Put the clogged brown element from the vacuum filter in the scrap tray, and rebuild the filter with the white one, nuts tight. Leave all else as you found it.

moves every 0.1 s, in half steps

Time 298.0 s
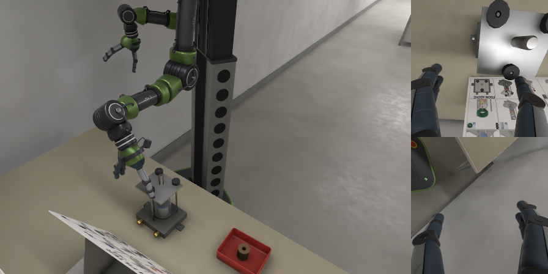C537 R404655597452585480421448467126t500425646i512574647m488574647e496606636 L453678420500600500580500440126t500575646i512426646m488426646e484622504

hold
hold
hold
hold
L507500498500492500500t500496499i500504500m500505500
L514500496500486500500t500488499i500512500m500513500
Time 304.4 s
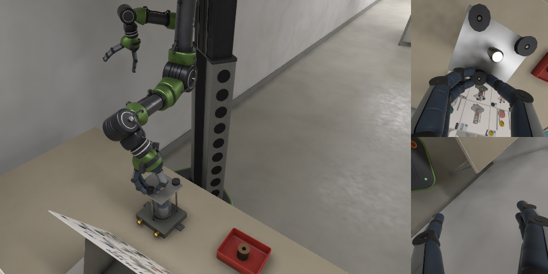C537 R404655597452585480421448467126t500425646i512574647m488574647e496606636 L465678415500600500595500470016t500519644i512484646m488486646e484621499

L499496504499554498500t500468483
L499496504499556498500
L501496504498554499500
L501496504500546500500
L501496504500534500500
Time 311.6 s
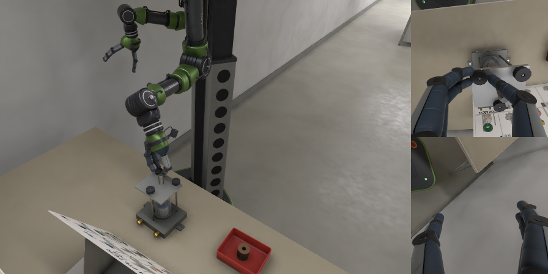C537 R404655597452585480421448467126t500425646i512574647m488574647e496606636 L469677436500600500568500427027t500524645i512481646m488480646e497621527

L499500502500496500500t500501501m500496500
L499500502500468500500
L500500500500434500500
L500500500500408500500
L501500498500400500500
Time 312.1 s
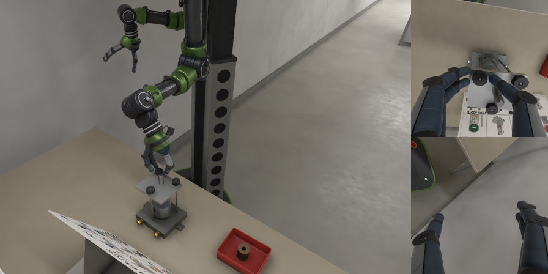C537 R404655597452585480421448467126t500425646i512574647m488574647e496606636 L469678437500600499586500449032t500525646i512476646m488476646e495622522

L502500501500424500500
L502500501501456498500
L502498501
hold
hold
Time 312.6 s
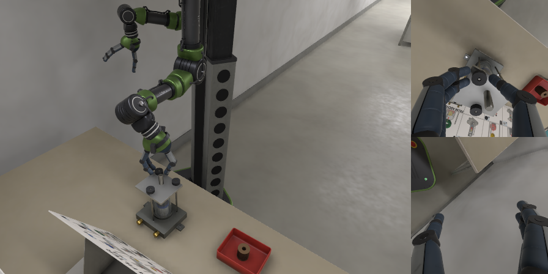C537 R404655597452585480421448467126t500425646i512574647m488574647e496606636 L469678436501600500598499481032t500525646i512476646m488476646e492622517

hold
Lt500495500i500505500m500505500
hold
Lt500495500
Lt500495500i500505500m500505500
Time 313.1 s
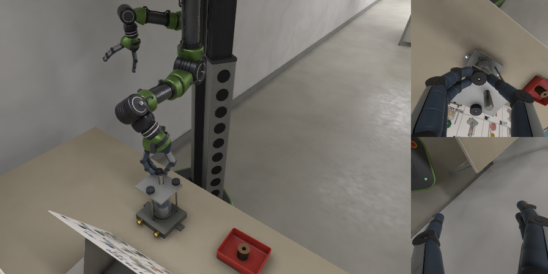C537 R404655597452585480421448467126t500425646i512574647m488574647e496606636 L469678436501600500598499481024t500521646i512480646m488480646e492622517

Lt500500499i500505500m500505500
hold
Lt500498500i500501500m500501500
Lt500486496i500508497m500508497
Lt500474489i500517493m500517493
Lt500465481i500525488m500526488
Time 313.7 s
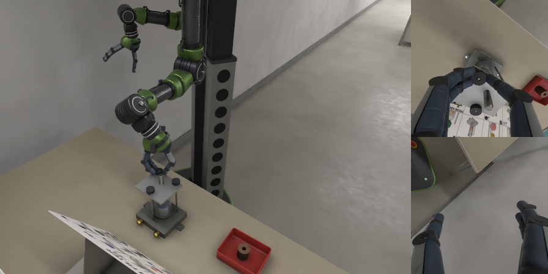C537 R404655597452585480421448467126t500425646i512574647m488574647e496606636 L470678436501600500598499481018t500518645i512484646m488483646e492622517

L499500502499508502500t500467481m500526488
L499498502500524500500t500468482
L498498501500540500500i500525488
L498498501500550500500t500469483m500526488
L499498504500554500500
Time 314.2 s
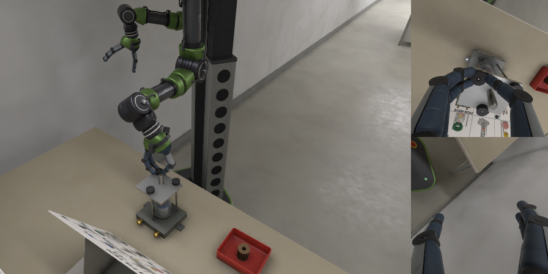C537 R404655597452585480421448467126t500425646i512574647m488574647e496606636 L470678436500600500592500460016t500518644i512484646m488484646e493622519

L499498504500556500500
L499498504500550500500
L499498504500540500500
L499498504498530499500
L499498504498524499500
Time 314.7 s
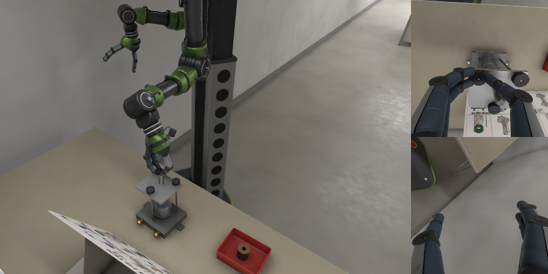C537 R404655597452585480421448467126t500425646i512574647m488574647e496606636 L470678436500600500576500435016t500518644i512484646m488484646e496622524

L499498504498520499500
L499498504500520500500
L499498504500518500500t500482492i500514494m500515494
Lt500498500i500502500m500502500
Lt500501500i500499500m500499500
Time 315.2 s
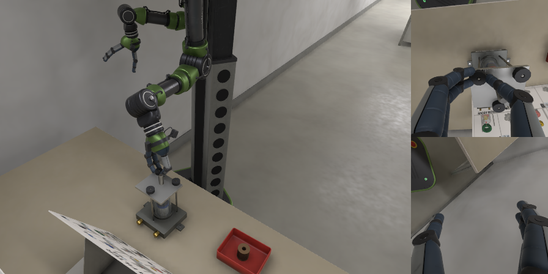C537 R404655597452585480421448467126t500425646i512574647m488574647e496606636 L470678436500600500569500427019t500519645i512483646m488483646e497621526

L499498504t500502500i500498500m500497500
Lt500502500i500496500m500496500
L499500502500502500500t500504500i500493500m500494500
Lt500505500m500494500
Lt500505500m500496500
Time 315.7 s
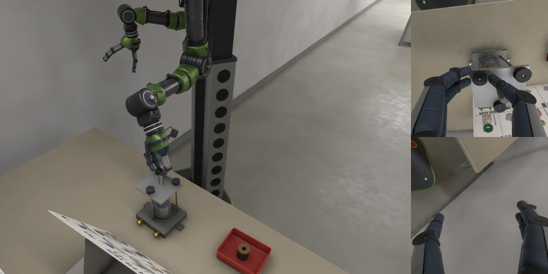C537 R404655597452585480421448467126t500425646i512574647m488574647e496606636 L469678437500600500568500426031t500525645i512477646m488477647e497621527

L500500500500484500500t500502500
L500500500500450500500i500499500
L500498500500418500500t500499500
L500498500500400500500
L500498500500410500500
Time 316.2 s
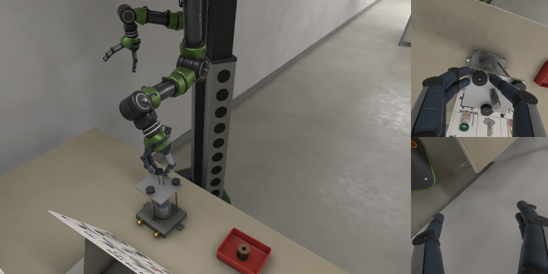C537 R404655597452585480421448467126t500425646i512574647m488574647e496606636 L469678437499600499593500462033t500526645i512476646m488476647e494622521

L501498498501440498500
hold
hold
hold
hold
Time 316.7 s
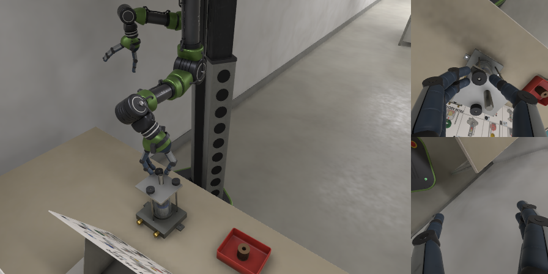C537 R404655597452585480421448467126t500425646i512574647m488574647e496606636 L469677436500600500598500481033t500526645i512476646m488476647e492622517

Lt500495500i500505500m500505500
hold
hold
Lt500495500i500505500m500505500
Lt500498500i500505500m500505500
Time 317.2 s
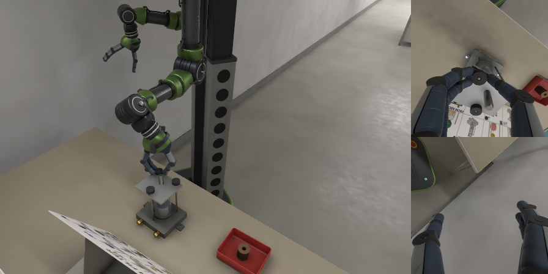C537 R404655597452585480421448467126t500425646i512574647m488574647e496606636 L469677436500600500598499480022t500521646i512482647m488481647e492622517

Lt500501500i500505500m500505500
Lt500501500i500505500m500500499
Lt500488496i500507497m500508497
Lt500475489i500516493m500517493
Lt500471486i500519491m500521491
L501500502499508502500t500476489i500516493m500518493
L499498502500524500500i500517493
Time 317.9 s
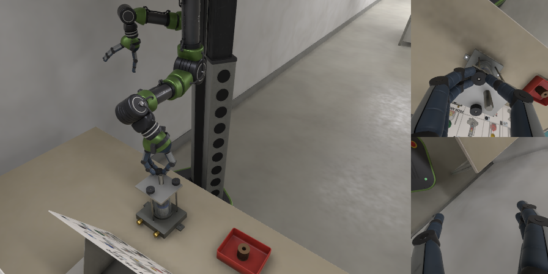C537 R404655597452585480421448467126t500425646i512574647m488574647e496606636 L470678436500600500598500480017t500518644i512485646m488484646e492622517

L499498502500540500500
L499498502500550500500t500476489i500518492m500519492
L499498502500554500500t500473486i500521490m500521491
L499498502500556500500t500470484i500523489m500523489
L499498502498550499500t500469483i500525488m500524489
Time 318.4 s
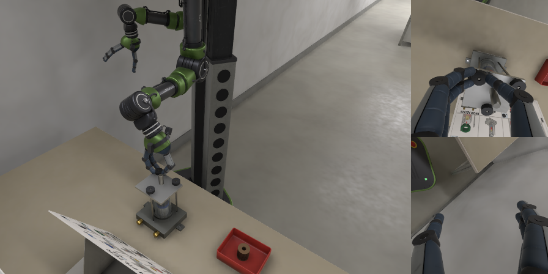C537 R404655597452585480421448467126t500425646i512574647m488574647e496606636 L470678436500600500586500450017t500518644i512485646m488484646e494622522

L499498502498540499500
L499498502500496500500
hold
hold
hold
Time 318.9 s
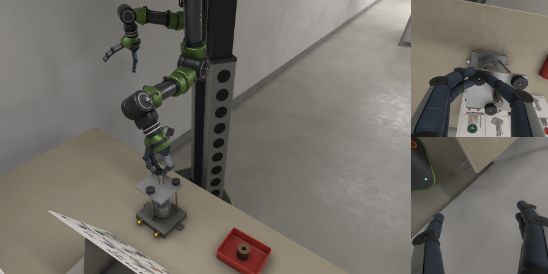C537 R404655597452585480421448467126t500425646i512574647m488574647e496606636 L470678436500600501583500445016t500518644i512485646m488484646e495622523

hold
Lt500475488i500520491m500520492
Lt500490496i500508497m500508497
Lt500501500i500499500m500499500
L499496502t500502500i500498500m500498500
L499476502t500503500i500497500m500497500
L504452499t500503500i500496500m500496500
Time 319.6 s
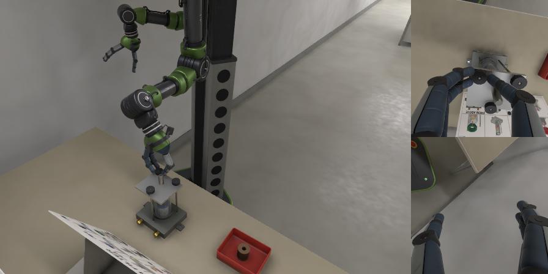C537 R404655597452585480421448467126t500425646i512574647m488574647e496606636 L469676436500600501583500445023t500522645i512482646m488481646e495622523

L522436483500506500500t500507500i500491500m500492500
L543436469500512500500t500505500
L560454453500518500500t500503500
L568476447498520499500t500501501
L562492452499518498500
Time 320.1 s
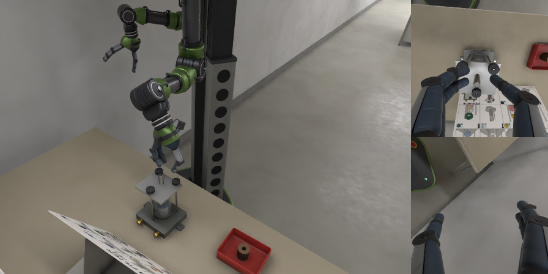C537 R404655597452585480421448467126t500425646i512574647m488574647e496606636 L479666429499600500578501437036t500527645i512474646m488474646e493622521

L549498462499514498500
L530498478
L514502489498504499500
L505514497
L502530501
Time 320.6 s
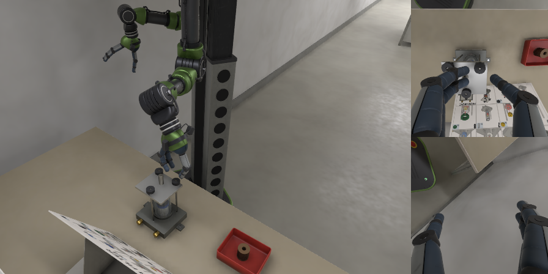C537 R404655597452585480421448467126t500425646i512574647m488574647e496606636 L484667425500600500574500433037t500528646i512474646m488474646e492622520

L501542502
L500548500
L500546500
L500542500
L499528502
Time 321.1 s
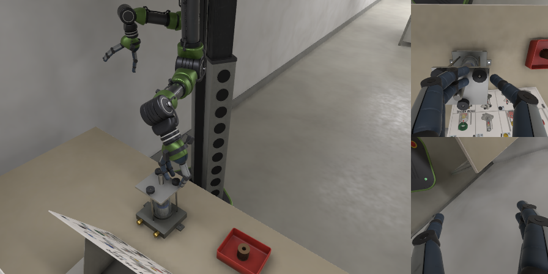C537 R404655597452585480421448467126t500425646i512574647m488574647e496606636 L484677425500600500574500433037t500528646i512474646m488474646e492622521

hold
hold
hold
hold
Lt500495500i500504500m500504500
hold
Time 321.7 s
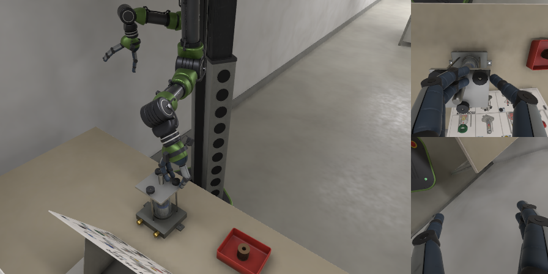C537 R404655597452585480421448467126t500425646i512574647m488574647e496606636 L484678425500600500574500433033t500526646i512475646m488475646e492622521

Lt500495500i500504500m500504500
Lt500495500i500504500m500504500
Lt500497500i500504500m500504500
Lt500500499i500504500m500504500
Lt500500499i500504500m500504500
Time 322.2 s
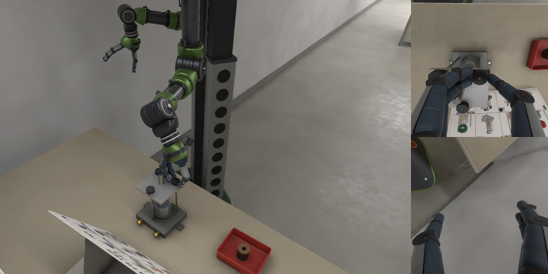C537 R404655597452585480421448467126t500425646i512574647m488574647e496606636 L484678425500600500574500433025t500523646i512481646m488481646e492622521

Li500504500m500504500
Li500504500m500504500
Lt500500501i500504500m500504500
Li500499500m500505500
Lt500493498i500504498m500504498
Lt500480491i500514494m500513494
Lt500475488i500519492m500517492
L500498500500510500500i500517493
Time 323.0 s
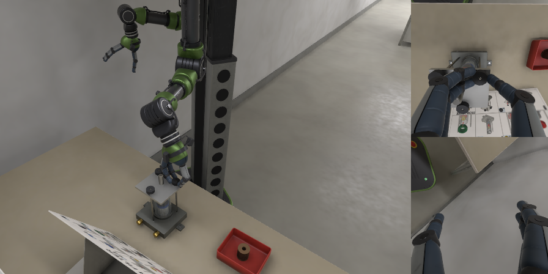C537 R404655597452585480421448467126t500425646i512574647m488574647e496606636 L484678425500600500574500433018t500521644i512485646m488486646e492622521

L500496500500526500500t500477489i500518492m500518492
L499496502500540500500t500476489i500519492m500519492
L499496502500550500500
L501496502498552499500t500474488i500521491m500520491
L501498502498554499500t500472486i500524489m500521490
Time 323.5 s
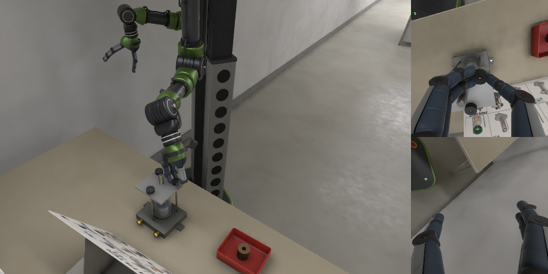C537 R404655597452585480421448467126t500425646i512574647m488574647e496606636 L484678425500600500555500416016t500520644i512484646m488488645e492622524

L503498503498548499500t500471485i500526488
L501498502500494500500
hold
hold
hold
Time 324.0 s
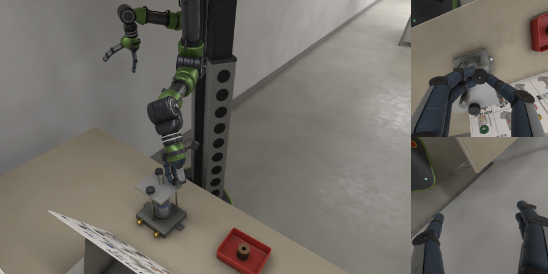C537 R404655597452585480421448467126t500425646i512574647m488574647e496606636 L484678425500600500550500414016t500519644i512484646m488488645e492622525

hold
Lt500478490i500520492m500516493
Lt500492497i500507498m500506498
Lt500501500i500499500m500499500
L501494502t500502500i500498500m500498500
L501470502t500503500i500497500m500497500
L501442502500498500500t500499500i500500499m500500499
L499412510500494500500t500504500i500494500m500494500
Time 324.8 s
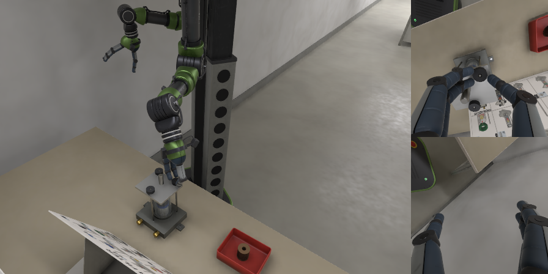C537 R404655597452585480421448467126t500425646i512574647m488574647e496606636 L484674425500600500551500414023t500523644i512482646m488484646e492622525

L495398524500488500500t500514501i500485500m500482500
L491400543500478500500t500523501i500476501m500474501
L489410557500472500500t500519501m500478500
L489430559500470500500t500510500i500487500m500486500
L491446550500474500500t500503500
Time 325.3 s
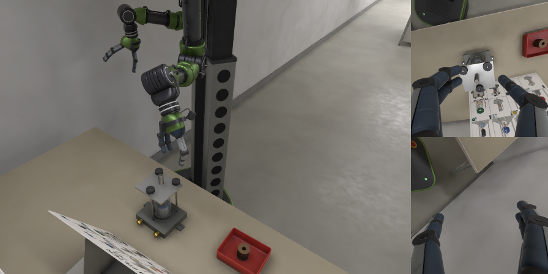C537 R404655597452585480421448467126t500425646i512574647m488574647e496606636 L482655433500600499563499422067t500544645i512459647m488460646e494621528

L495468532
hold
hold
hold
hold
